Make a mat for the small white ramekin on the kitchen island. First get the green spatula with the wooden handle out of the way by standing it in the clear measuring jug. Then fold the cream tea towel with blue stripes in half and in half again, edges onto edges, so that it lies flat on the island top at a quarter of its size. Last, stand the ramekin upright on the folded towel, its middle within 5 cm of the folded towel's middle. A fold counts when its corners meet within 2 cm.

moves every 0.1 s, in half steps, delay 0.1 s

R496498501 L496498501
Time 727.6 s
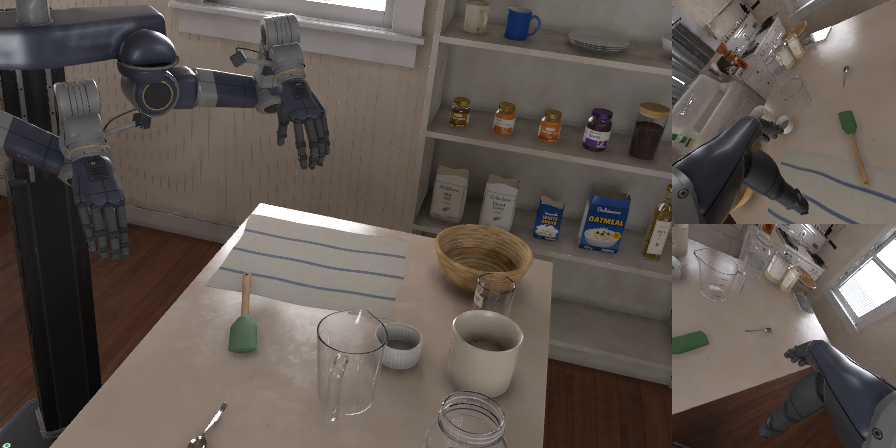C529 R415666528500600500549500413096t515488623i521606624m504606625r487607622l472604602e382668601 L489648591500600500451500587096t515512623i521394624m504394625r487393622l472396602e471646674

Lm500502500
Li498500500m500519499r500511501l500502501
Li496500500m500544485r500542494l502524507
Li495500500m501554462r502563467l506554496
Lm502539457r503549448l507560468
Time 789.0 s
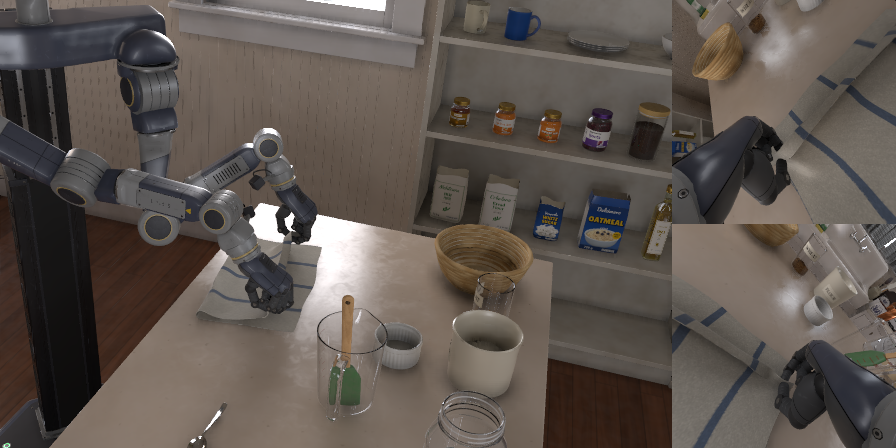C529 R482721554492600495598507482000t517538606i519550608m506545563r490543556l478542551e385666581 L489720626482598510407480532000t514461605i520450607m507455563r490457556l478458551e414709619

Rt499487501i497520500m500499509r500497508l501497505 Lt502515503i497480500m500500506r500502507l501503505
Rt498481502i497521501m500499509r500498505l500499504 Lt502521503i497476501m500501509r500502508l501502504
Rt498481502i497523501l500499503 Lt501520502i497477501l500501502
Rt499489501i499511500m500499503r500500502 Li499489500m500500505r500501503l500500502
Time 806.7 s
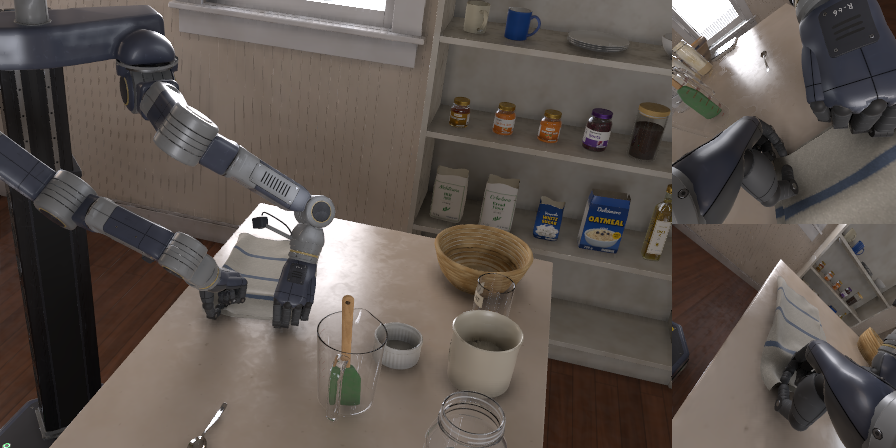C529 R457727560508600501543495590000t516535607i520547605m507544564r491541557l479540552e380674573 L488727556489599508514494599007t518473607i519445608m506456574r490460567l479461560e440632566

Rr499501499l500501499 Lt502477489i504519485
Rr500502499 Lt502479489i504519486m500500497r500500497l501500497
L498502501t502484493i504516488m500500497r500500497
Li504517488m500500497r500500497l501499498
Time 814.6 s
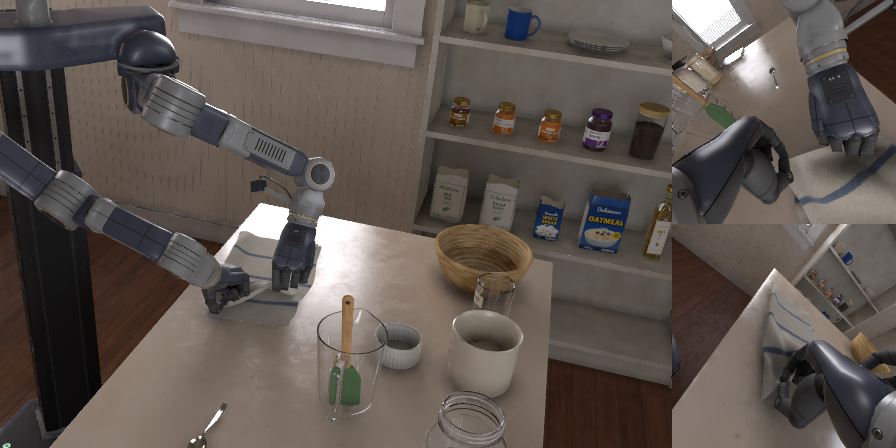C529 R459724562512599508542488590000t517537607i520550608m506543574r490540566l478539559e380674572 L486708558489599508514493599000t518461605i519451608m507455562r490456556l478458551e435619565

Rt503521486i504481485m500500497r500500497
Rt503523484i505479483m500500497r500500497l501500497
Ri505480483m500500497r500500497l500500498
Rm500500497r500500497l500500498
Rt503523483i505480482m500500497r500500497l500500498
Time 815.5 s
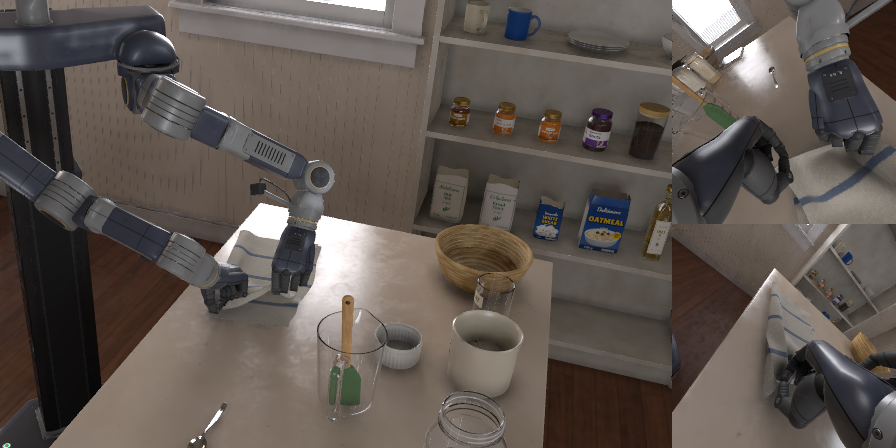C529 R458724561512599507542488590000t518538606i520550607m506544566r490540559l479540553e380674572 L486710557489599508514493599000t518461605i519451608m507455562r490456556l478458551e435620565

R483496493i505479482l500501498 L492534490
R485496493m500501498r500501498 L492536490
R485496493l500501499 L493534492e506518500
R484496491r499501499 L494532494
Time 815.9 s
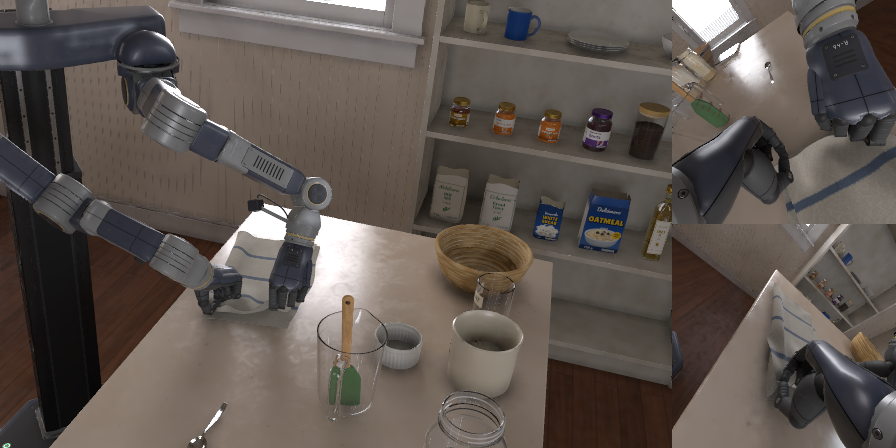C529 R455724559512599508542488590000t518538606i520550607m506544563r490541557l479542551e379676573 L485718554489599509514493599000t518461605i519451608m507455562r490456556l478458551e435625564

R483496493r499502499 L494530496
R485496493 L495526498
R487498494 L496518499
R490498497 L496512499t501490495i503512490
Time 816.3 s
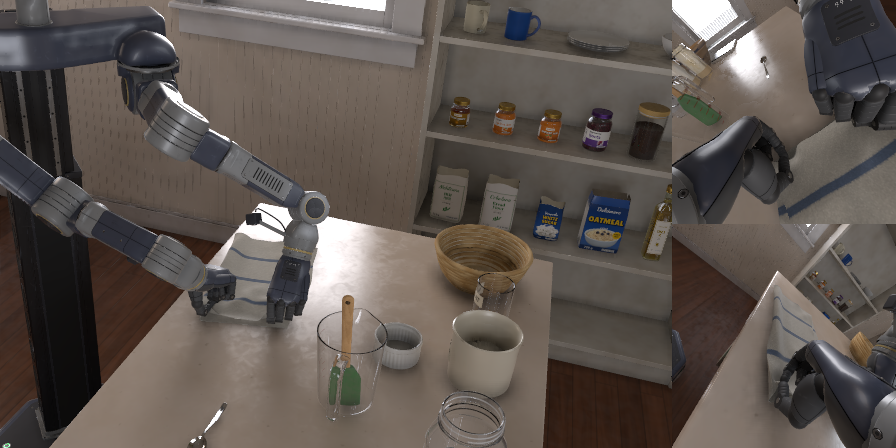C529 R453723557512599508542488590000t518538606i520550607m506545563r490543556l478542551e378678573 L485725553489599509514493599000t518461605i519451608m507455562r490456556l478458551e436629564

Lt501491495i503511491
L498500501
hold
hold
R503500497 L502498499
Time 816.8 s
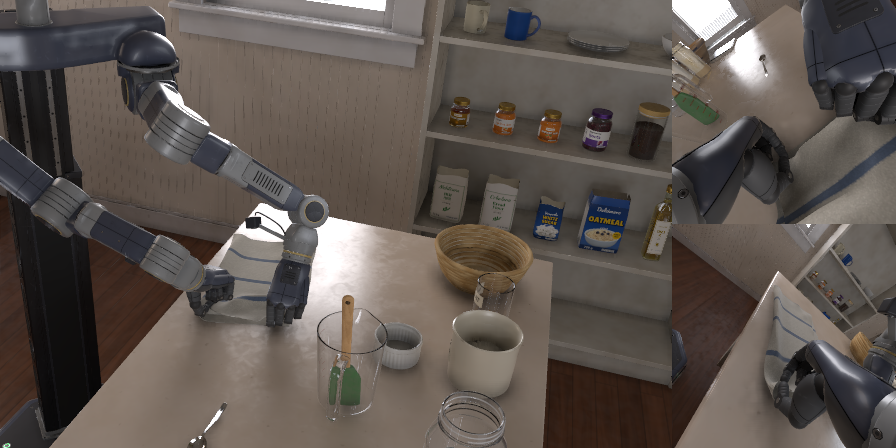C529 R452723557511599508542488590000t518538606i520550607m506545563r490543556l478542551e378678573 L485726553489599508514493599000t518461605i519451608m507455562r490456556l478458551e436631564

R507500496 L506498498
R509500495 L508500497
R509500495 L508500497
hold
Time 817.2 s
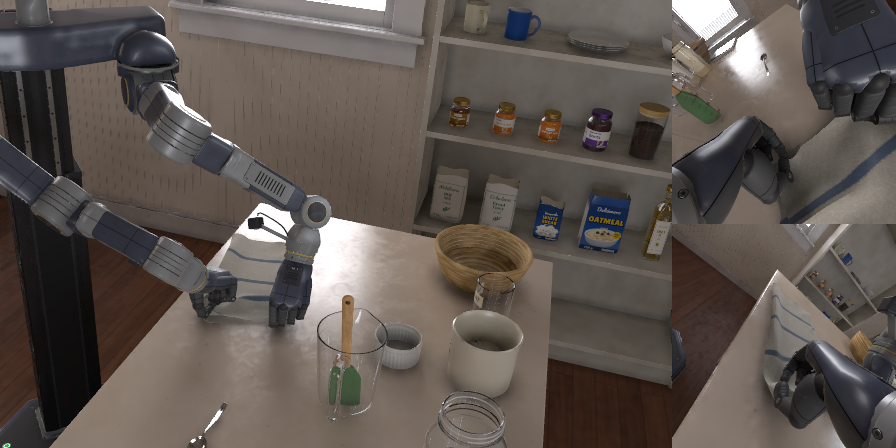C529 R454724556511599508542488590000t518538606i520550607m506545563r490543556l478542551e379676571 L486726553489599508514493599000t518461605i519451608m507455562r490456556l478458551e437631565

hold
hold
hold
hold
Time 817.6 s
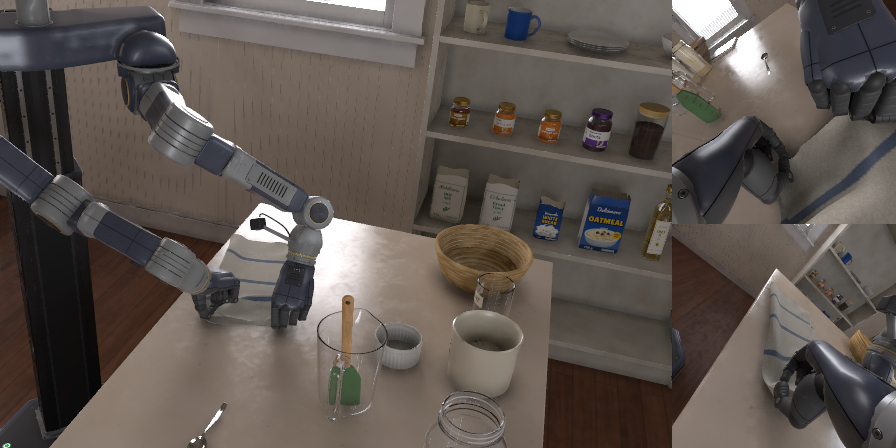C529 R455724556511599507542488590000t518538606i520550607m506545563r490543556l478542551e379675570 L487726552489599508514493599000t518461605i519451608m507455562r490456556l478458551e438632565

L497498499
hold
L498498501
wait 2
Lt501492496
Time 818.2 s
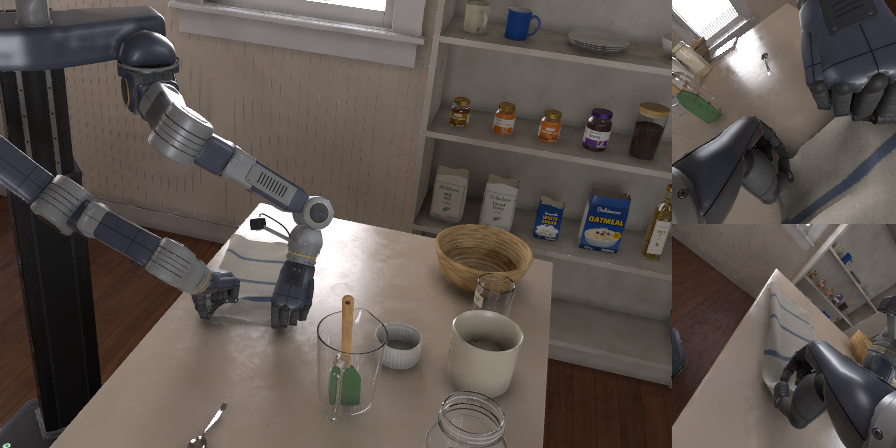C529 R455724556511599508542488590000t518538606i520550607m506545563r490543556l478542551e379675570 L487726552489599508514493599000t518461605i519451608m507455562r490456556l478458551e438632565

Lt500498499i501502495m500500502r500501501l500501501
L498496501t497511502i498485499m500501507r500502505l501501503
Lt498520503i497475500m499500507r500502506l501503506
Lt497520502m499501508r500501504l501502507
Lt499512500i498486500m500500506r500500502
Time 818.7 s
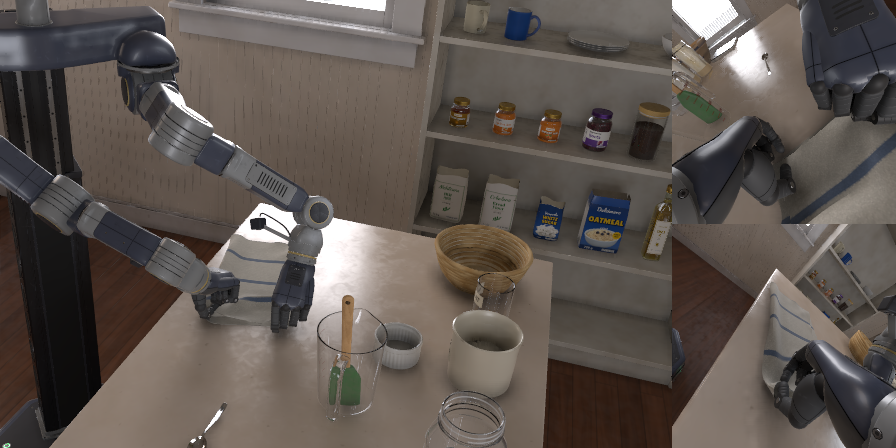C529 R455724556511599508542488590000t518538606i520550607m506545563r490543556l478542551e379675570 L487726552489599508514493599016t516475607i517433608m506456569r490459561l479461556e438632565

Lr500500502
Lt501502500r500500502l500500501
Li500499500r500500502
hold
L496498501r500501501
Lr500501501
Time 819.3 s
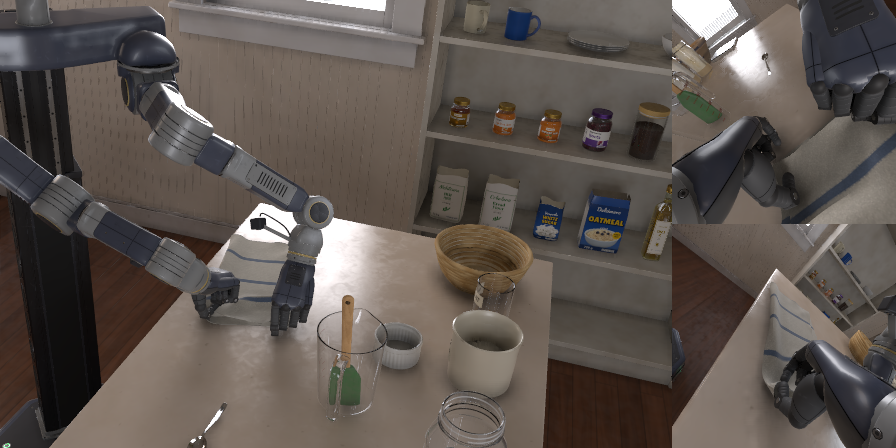C529 R455724556511599508542488590000t518538606i520550607m506545563r490543556l478542551e379675570 L487726552489599508514493599028t516483607i516423607m507456574r490459565l478461559e438632565

hold
L497492499r500500501
L497486497
L497476497e498482501
L497466499499500498500
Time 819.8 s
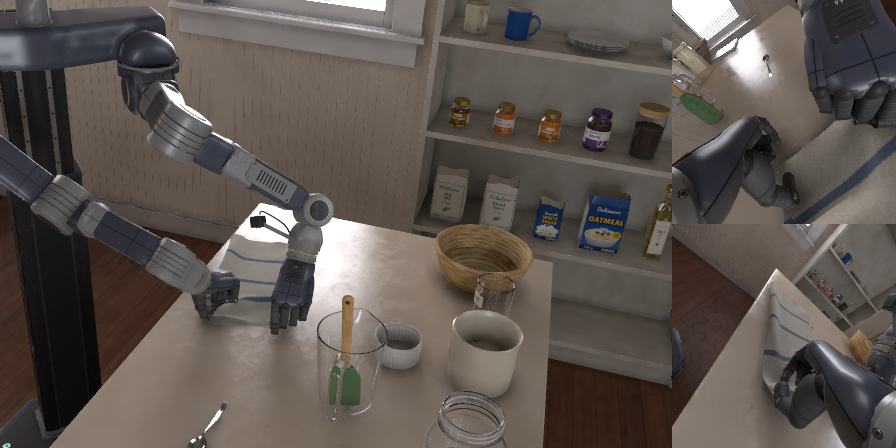C529 R455724556511599508542488590000t518538606i520550607m506545563r490543556l478542551e379675570 L487724552489599508514493599028t516483607i516423607m507456574r490460566l479461559e437631565

L502454512496500495500
L508446525492500490500
L513446531490500489500
L513450531492500488500e505466509
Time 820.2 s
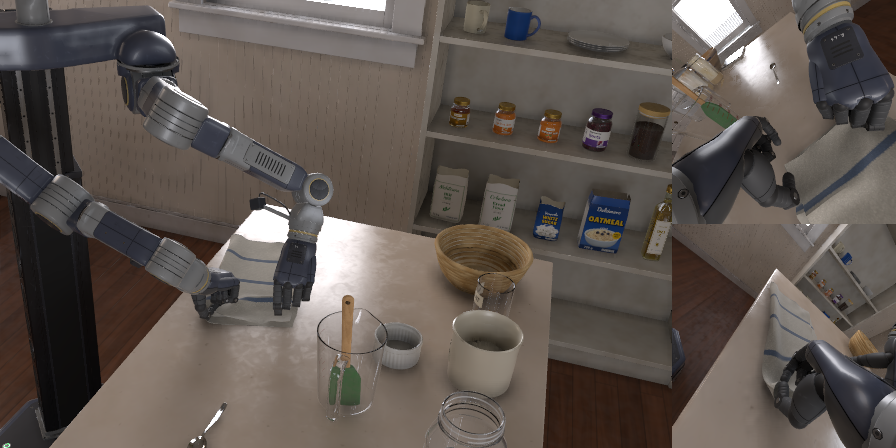C529 R455724556511599508542488590000t518538606i520550607m506545563r490543556l478542551e379675570 L489714555494600504513497599028t516483607i516423607m507456574r490460566l479461559e436624565

L508464525495500491500
L505478515496502495500
L501490508
hold
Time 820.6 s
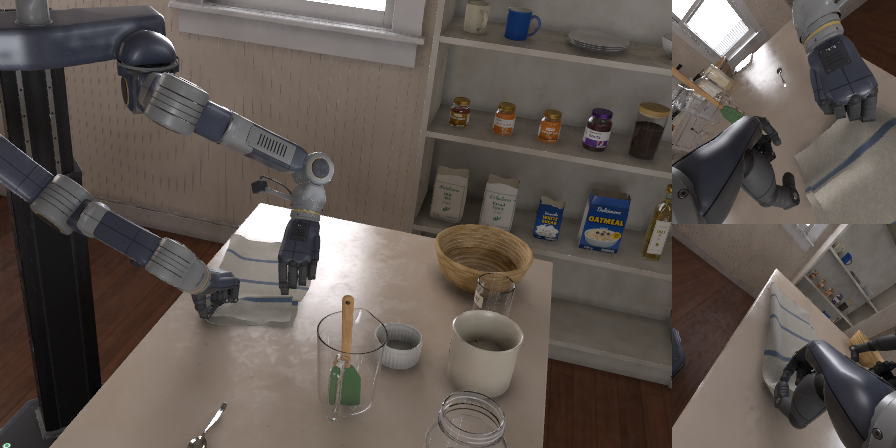C529 R455724556511599508542488590000t518538606i520550607m506545563r490543556l478542551e379675570 L491707559500600500514500599028t516483607i516423607m507456574r490460566l479461559e436618566

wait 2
Li500499501
Lt501502504i499496506
Lt502510513i498487515
Lt501520516i499478515
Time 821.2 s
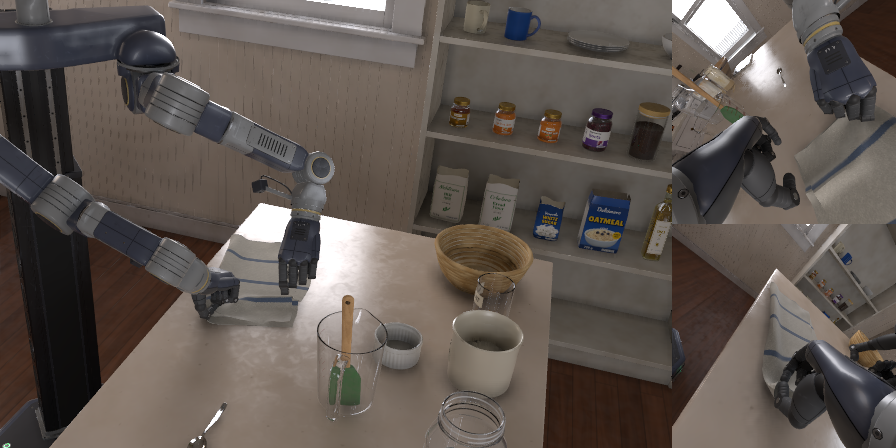C529 R455724556512599508542488590000t518538606i520550607m506545563r490543556l478542551e379675570 L491707559500600500514500599032t516484610i515420612m507456574r490460566l479461559e436618566

Lt499525510i500481508
Lt500518503i501490502
Lt499508500i501494499
Lt498503499
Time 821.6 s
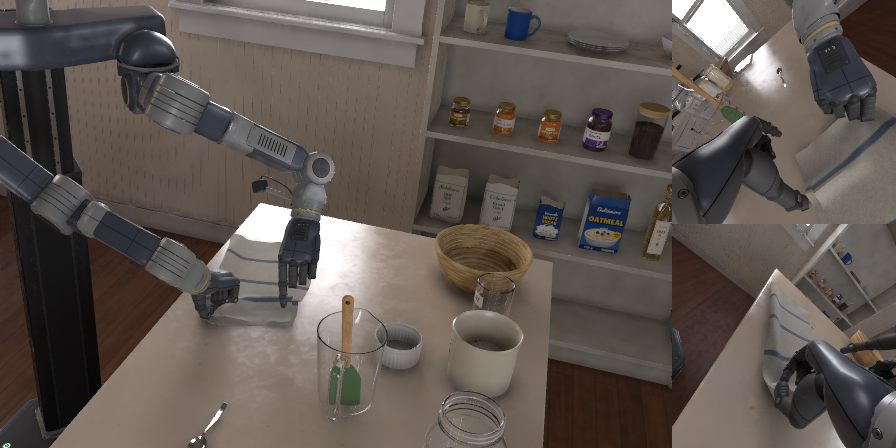C529 R455724556511599508542488590000t518538606i520550607m506545563r490543556l478542551e379675570 L491707559500600500514500599069t517510623i515397624m507456574r490460566l479461559e436618566

hold
Lt499501500
Lt500501500
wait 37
L496502499t500490502i500511502
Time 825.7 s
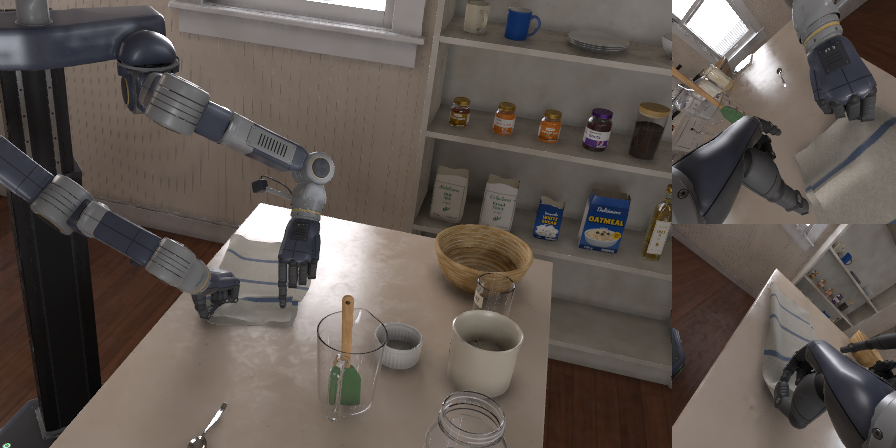C529 R455724556511599508542488590000t518538606i520550607m506545563r490543556l478542551e379675570 L491707559500600500514500599072t515512623i515394623m507456574r490460566l479461559e436618566

L491506499t500483502i500518502
L487512498t500485501i500516501
L485518499t500490500i500512500
L482522498t500497500i500505500
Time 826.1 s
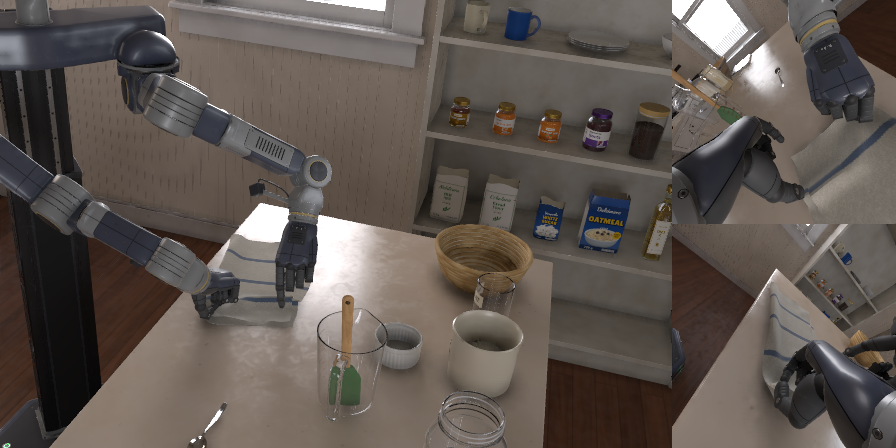C529 R455724556511599508542488590000t518538606i520550607m506545563r490543556l478542551e379675570 L490709559500600500514500599047t515496625i515412625m507456574r490460566l479461559e436619566

L482522496t500495500i500503500
L484522497
L489524499t500497500e502508499
L494524500i500503500
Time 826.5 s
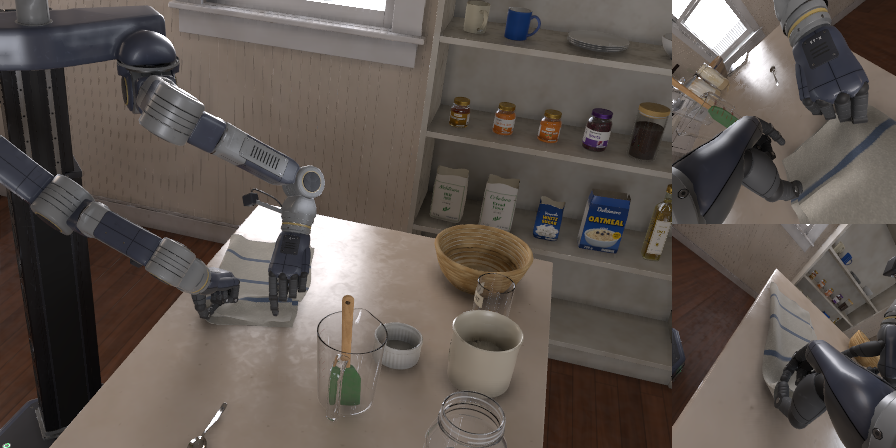C529 R455724556512599508542488590000t518538606i520550607m506545563r490543556l478542551e379675570 L487715558500600500514500599040t515491625i515416625m507456574r490460566l479461559e434622564

L496522499t500489499i500514499m500501498r500500498l500500499
L496520501t500498500i500504500m500501500r500501500l501500500
L498516501t500502500i500495500r500500501
L498510501r500500501l500500501
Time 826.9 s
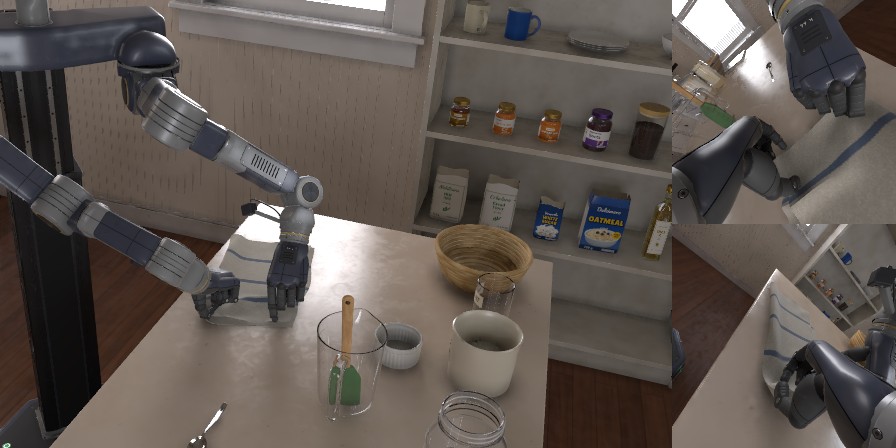C529 R455724556511599508542488590000t518538606i520550607m506545563r490543556l478542551e379675570 L486720558500600500514500599031t515486625i515424625m507457574r490460565l479461559e435625564

L496508501
hold
L498500501
hold
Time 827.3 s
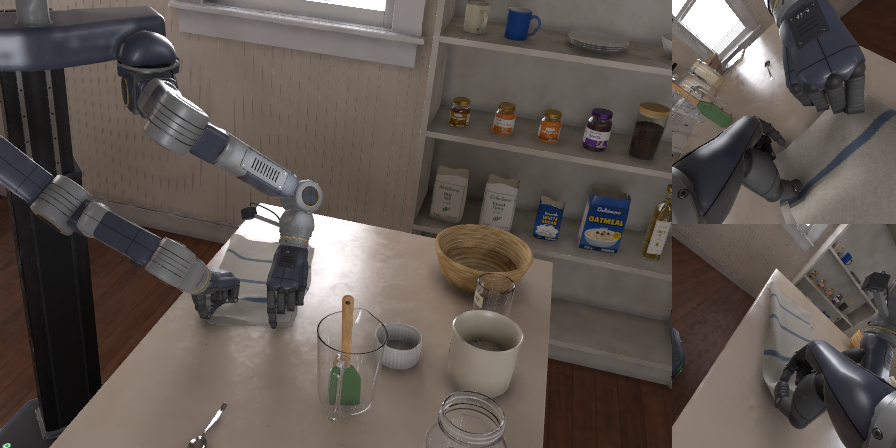C529 R455724556512599508542488590000t518538606i520550607m506545563r490543556l478542551e379675570 L486722558500600500514500599038t515490625i515417625m507457574r490460566l478461560e436627564

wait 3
L496504501
L496508501
L498508501
hold
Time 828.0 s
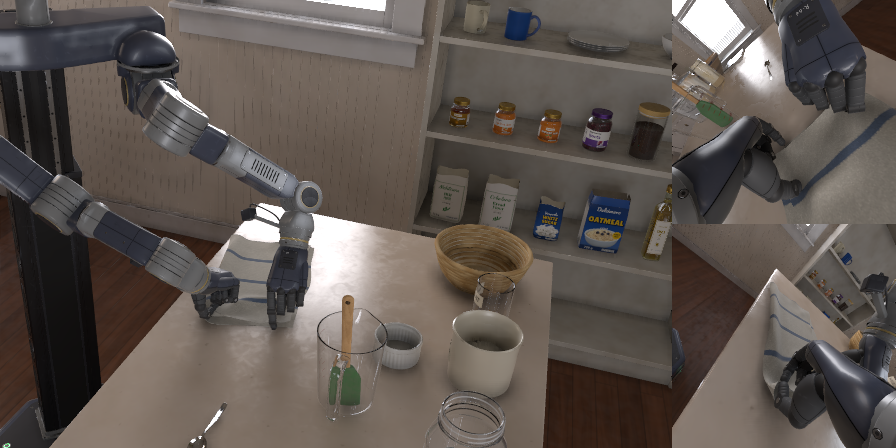C529 R455724556512599508542488590000t518538606i520550607m506545563r490543556l478542551e379675570 L486723557500600500514500599038t515490625i515417625m507457574r490460566l478461560e436627564

L499504503
Lt500499500
hold
hold
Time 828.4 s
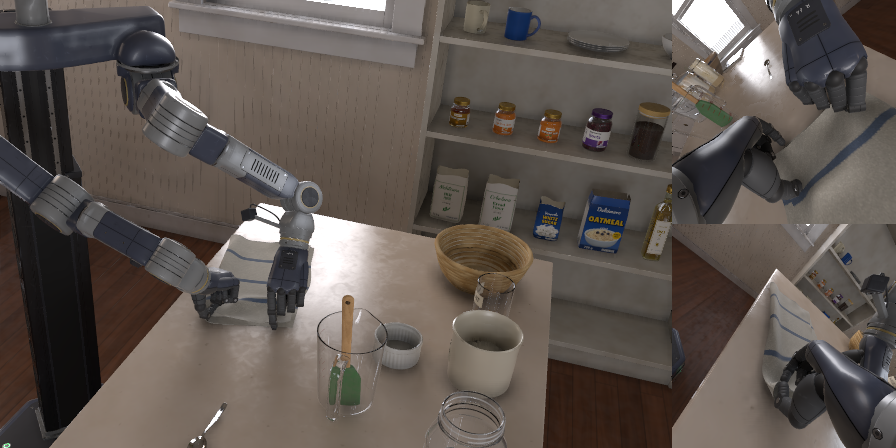C529 R455724556512599508542488590000t518538606i520550607m506545563r490543556l478542551e379675570 L487723558500600501514499599038t516490624i515417625m507457574r490460566l478461560e436627564

L496504501t499499500
hold
hold
Lt499499500
L496506501502500499500
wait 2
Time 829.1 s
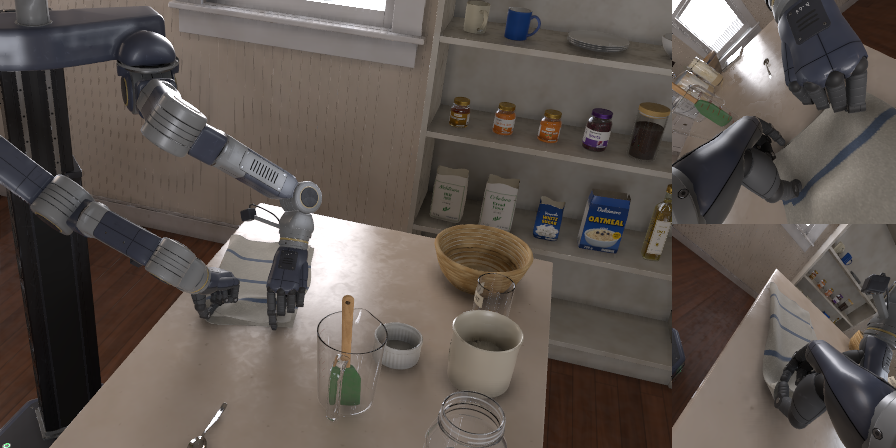C529 R455724556512599507542488590000t518538606i520550607m506545563r490543556l478542551e379675570 L486723558501600502514498599038t515490624i515417625m507457574r490460566l478461560e435627564

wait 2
L497504503t500495500i500505500
L498504505
L498504505
L498504507t500496500i500505500
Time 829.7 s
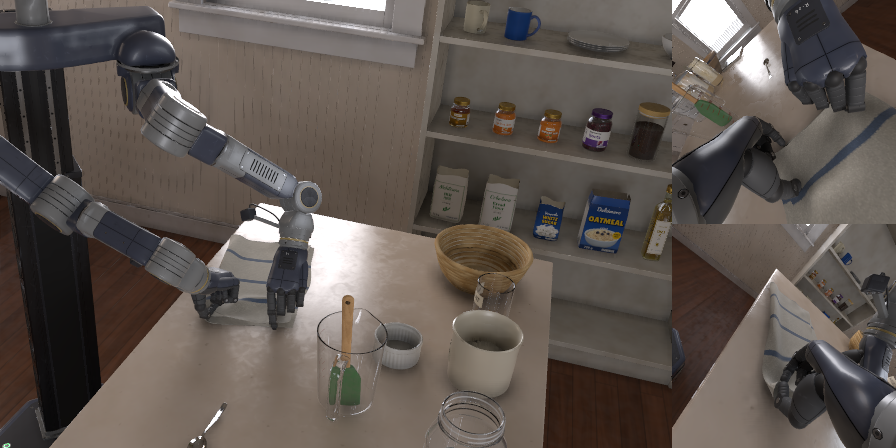C529 R455724556512599508542488590000t518538606i520550607m506545563r490543556l478542551e379675570 L486723558500600502514498599035t515488624i515419625m507457574r490460566l478461560e435627564

L498504507t500496500i500505500
L498504507t500496500i500505500
L498504507t500496500i500505500
L499504509t500496500i500505500
